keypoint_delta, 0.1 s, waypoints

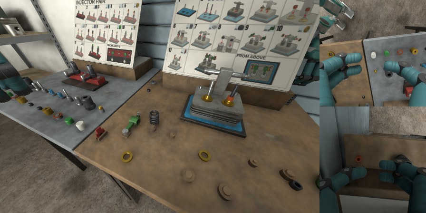R 501 192 381, 1 100 5, -28 5 -96, 20, tips 0 -19 129, 12 18 130, -12 18 130. L -251 99 153, 0 100 0, -84 0 54, 36, tips 0 27 129, 12 -25 131, -12 -26 131. Base. Head -17 40. Camera 251, 0 64 77, 100 0 0

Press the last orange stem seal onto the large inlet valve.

R503521526503499505504500496t500501500i500500500m500499500 L500500500496500502503500498t500500500i500500500m500500500 B500500500 E501500
